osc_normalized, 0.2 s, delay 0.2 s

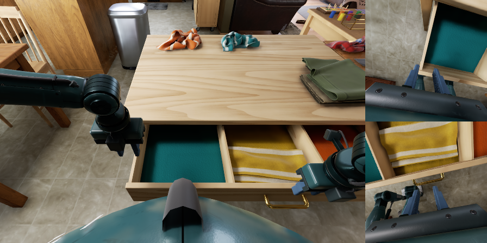R 277 -313 832, 10 0 -99, 0 -100 0, 34. L 374 150 861, 4 0 -100, 0 -100 0, 34. Base. Head 0 48. Camera 108 0 1280, 67 0 -74, 0 -100 0

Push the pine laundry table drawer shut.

[-0.065, -0.018, -0.202, 0.004, 0.005, 0.001, 0.37, 0.000, 0.000, 0.000, 0.000, 0.000, 0.000, 0.37, 0.000, 0.000, 0.000, 0.000, 0.000]
